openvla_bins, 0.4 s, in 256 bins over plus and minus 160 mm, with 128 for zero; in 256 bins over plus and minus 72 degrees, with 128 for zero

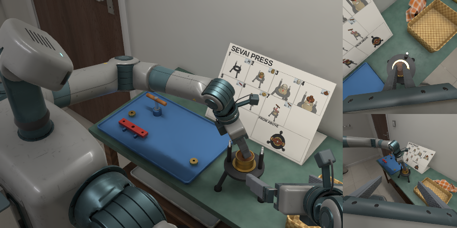R 232 141 922, -15 -7 99, 99 4 15, 128. L 227 114 1358, 39 65 66, 23 62 -75, 19. Base. Camera 1133, -4 -76 -65

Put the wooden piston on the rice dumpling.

128 128 128 128 128 128 255 128 128 128 128 128 128 67 128 128 128
